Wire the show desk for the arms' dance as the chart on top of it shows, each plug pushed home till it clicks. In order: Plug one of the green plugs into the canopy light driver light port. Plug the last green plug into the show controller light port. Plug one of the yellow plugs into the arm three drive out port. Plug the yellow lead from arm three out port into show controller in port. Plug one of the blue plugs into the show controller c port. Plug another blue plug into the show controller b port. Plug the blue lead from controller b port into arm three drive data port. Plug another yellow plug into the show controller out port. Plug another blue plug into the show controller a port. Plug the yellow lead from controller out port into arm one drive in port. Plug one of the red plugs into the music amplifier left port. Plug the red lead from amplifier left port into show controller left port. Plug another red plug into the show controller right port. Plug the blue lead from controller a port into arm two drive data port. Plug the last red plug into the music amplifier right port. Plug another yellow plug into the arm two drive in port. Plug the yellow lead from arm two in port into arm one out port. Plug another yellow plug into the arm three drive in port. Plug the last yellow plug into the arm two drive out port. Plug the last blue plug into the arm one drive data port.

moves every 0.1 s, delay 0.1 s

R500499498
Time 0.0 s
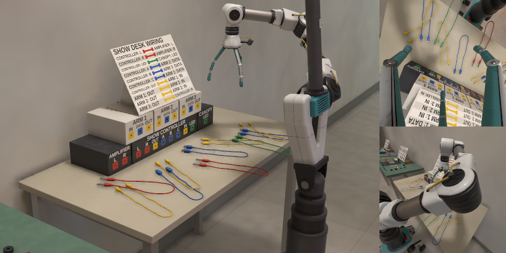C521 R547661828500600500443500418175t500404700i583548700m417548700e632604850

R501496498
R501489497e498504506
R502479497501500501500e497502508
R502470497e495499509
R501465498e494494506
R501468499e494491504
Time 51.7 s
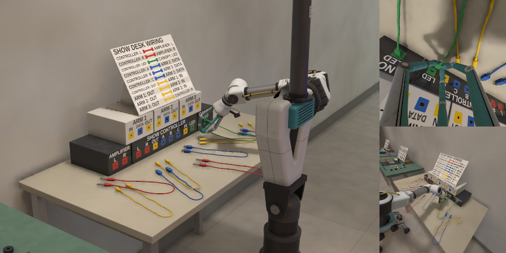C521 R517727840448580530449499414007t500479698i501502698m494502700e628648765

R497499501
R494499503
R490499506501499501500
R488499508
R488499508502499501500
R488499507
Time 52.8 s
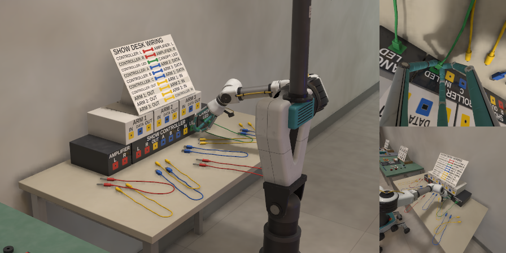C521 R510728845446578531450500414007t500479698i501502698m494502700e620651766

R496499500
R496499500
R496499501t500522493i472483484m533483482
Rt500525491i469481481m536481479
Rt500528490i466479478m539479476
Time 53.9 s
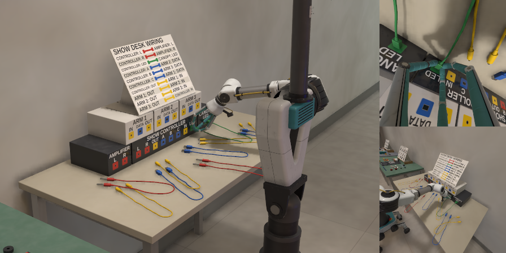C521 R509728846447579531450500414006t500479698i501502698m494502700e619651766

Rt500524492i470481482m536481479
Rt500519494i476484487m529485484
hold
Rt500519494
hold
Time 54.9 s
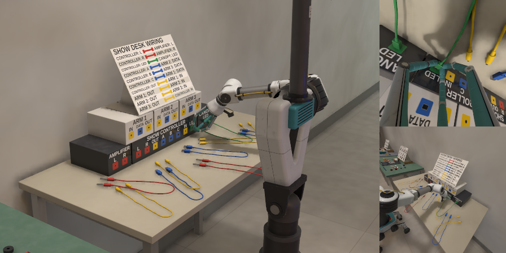C521 R510728845446578531450500414007t500479698i501502698m494502700e620651766

R498498500
R496498501
R495498501e491499502
R495498501
R494498501t500520494i474483485m531483483
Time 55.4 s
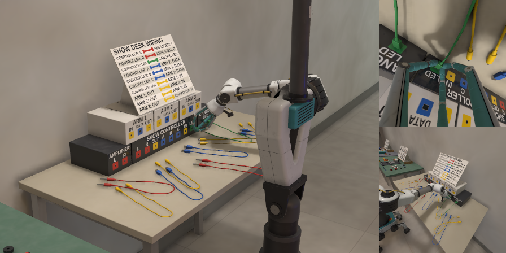C521 R509728846447579531450500414007t500479698i501502699m494502700e619651766

R493498502t500523492i470481482m534481480
R492498502t500526491i467480480m537479478
R492497503t500528490i465479478m539479476
R491497503
R490497503
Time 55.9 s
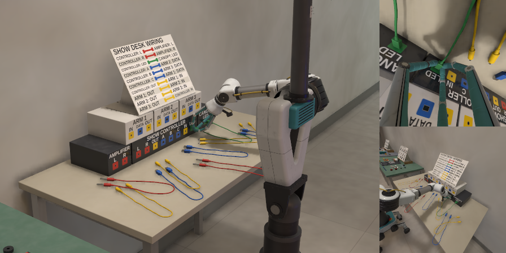C521 R509728846447579531449500414006t500480698i502502698m495502700e618651767

R488497504t500527490
R487497504
R486497504
hold
hold
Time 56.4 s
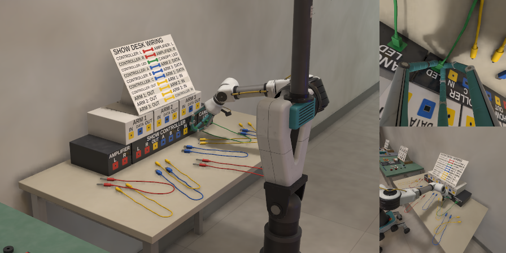C521 R507728847447579531449500414006t500480697i503503699m496503700e615651767

R490498502
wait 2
R493498500
R495498498
R498498496
R500498495
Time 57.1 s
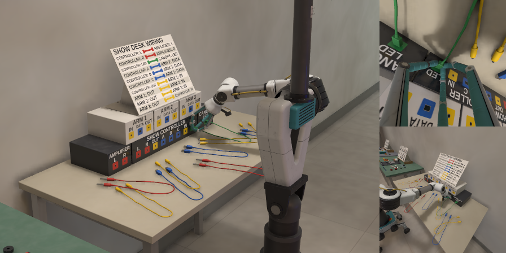C521 R507728847447579531449500414006t500480697i502503699m496503700e616651767

R500498495
hold
hold
hold
Rt500488500i504501501m499501499
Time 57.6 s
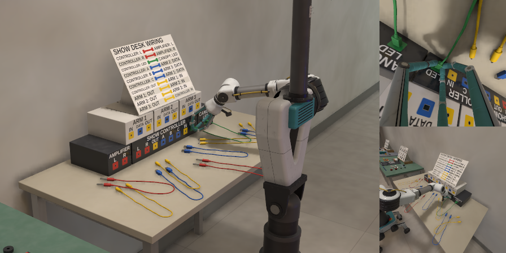C521 R508727847447579531449500414006t500480697i502502698m495502700e617651767

Rt500489500
Rt500488500
Rt500491501m501501500
Rt500496501
Rt500500501
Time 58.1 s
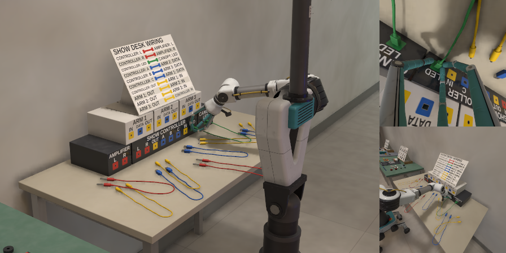C521 R507727846446578531450500414020t500464698i506503699m494503699e617651767

Rt500501501
hold
Rt500500501
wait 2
R505493494
R510487489500499500500
R515482481501495499500
R518482475501490498500
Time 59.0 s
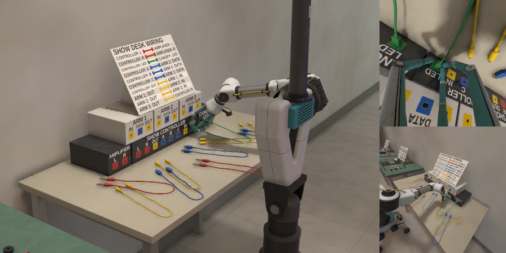C521 R509725845446578531450500413020t500465700i506503699m494503700e621649766

R516487472502484496500
R514493472502479495500
R510497473502477495500
R509500475502476495500
R508501475503475495500
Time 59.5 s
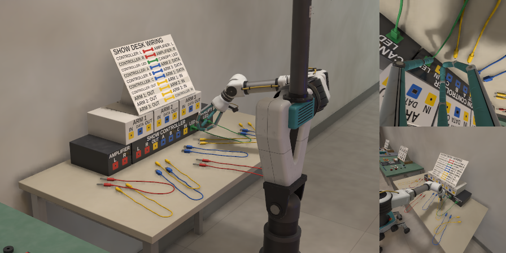C521 R515722835445580522469505405020t500465700i506503699m494503700e628646765

R508502475503475495500
R507503473503475495500
R507503472502476495500
R507503473502480496500
R507503475501486496500
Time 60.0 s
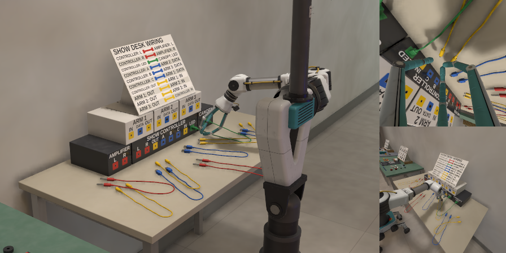C521 R518724824445584506504510401020t500465700i506503699m494503700e630644764

R505502482501492498500
hold
hold
hold
hold
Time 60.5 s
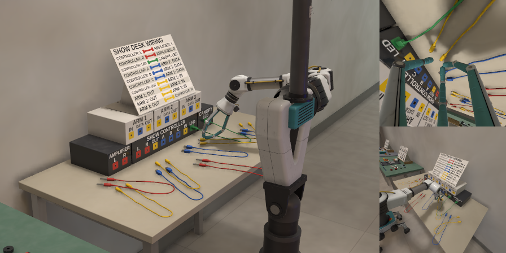C521 R520725817447585500517511402020t500465700i506503699m494503700e632644764

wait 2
R500504498500501500500
R500510498500502500500
R500516498500503499500
R500518498500504499500
R500518498
R500516498500502500500
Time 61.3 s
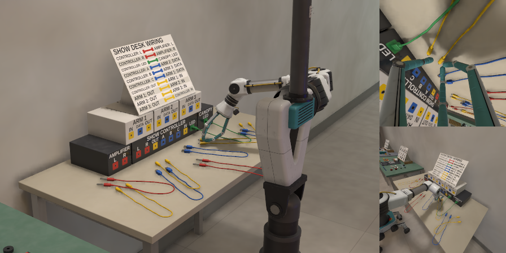C521 R520731817448586501514510402020t500465700i506503699m494503700e631646764

R500512499
R500509498e496501501
R500506498
Ri504502503
Ri508503504
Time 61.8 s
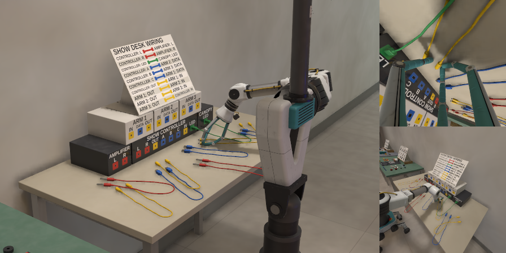C521 R520734817448585502513510401018t500465700i502502698m492503700e630646764

Ri510503504
Ri512504505
Ri514504505
Rt500505500i500499501m506498499
hold
Rt500505500
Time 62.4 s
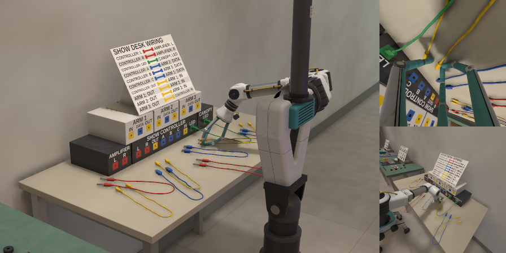C521 R520735817448585502513510401014t500469700i501501698m492503701e630646764

Rt500505500i501500502
Rt500505500
R500504498t500505500
Rt500505500
R500505498t500505500
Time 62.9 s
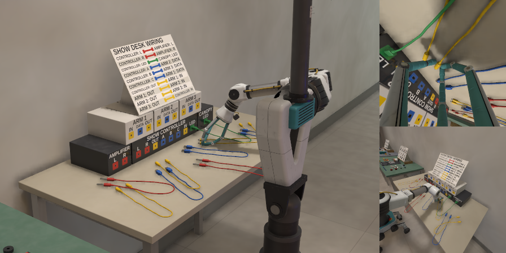C521 R520735817448585503513511401010t500476700i500501698m492503701e630646764

R500506497t500506500
Rt500501499m505499498
Rt500511496i490493495m518491492
Rt500523492i477486487m531484484
R500505497t500531488i467481479m542479475
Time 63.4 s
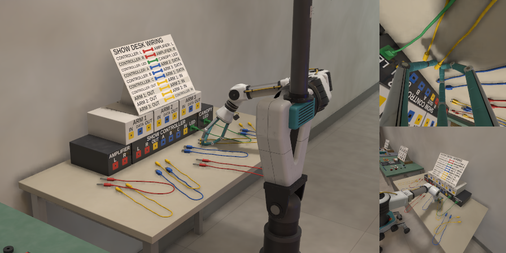C521 R520735818448585503513511401007t500479698i499500697m492501700e630646764

R500503497t500529489m541480476
R500499497t500527490i469480480
R500493497
R500484499500501500500
R501473501500503500500t500523492i473482483m538483479
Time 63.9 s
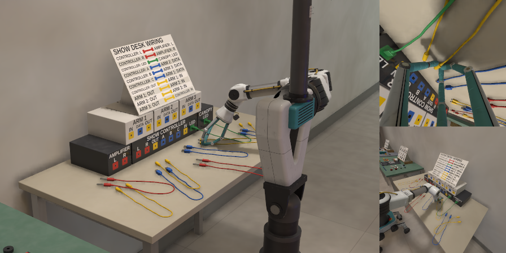C521 R520735817448585502513510401007t500482697i497501697m491500700e630646764

R504465507500508500500t500517495i480486488m531487484
R506461516500513500500
R509460523500517500500
R510461529500520501500
R511463531501522501500
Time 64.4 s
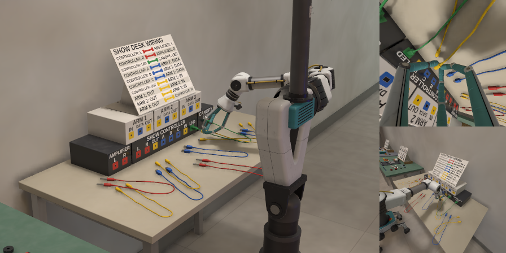C521 R522720825449585511495510401007t500481697i497501697m491500700e634642764

R511463532501524501500
R511464532501524500500
R511465532501523500500
R507469532501520500500
R502477530501517501500
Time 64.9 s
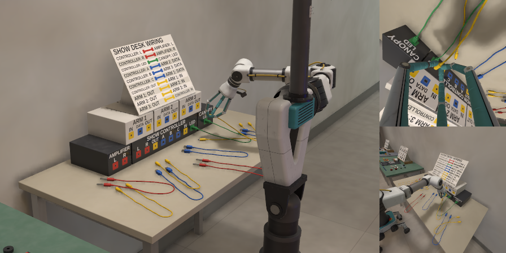C521 R526707839454585526466511407007t500481697i497501697m491500700e634640764

R495486525500512500500
R491495518500507500500
R490499510
R493499504501502500500
hold
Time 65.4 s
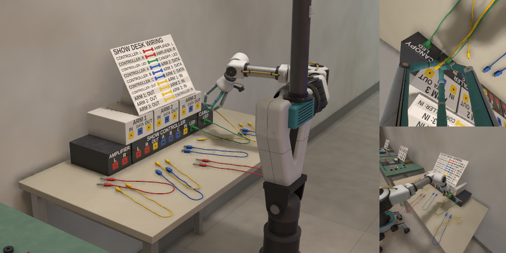C521 R524703848458585532454510412007t500481697i497501697m491500700e627642766

hold
hold
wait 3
R497499501500499500500
R494499503500498500500e489499503
R490499506500496499500
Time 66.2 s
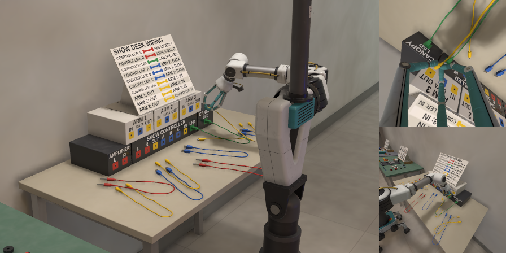C521 R524703848458585533453511412007t500481697i497501697m491500700e626642766

R488498507500495499500
R488498507500496499500
R489498507500496499500
R491499505
R492498504
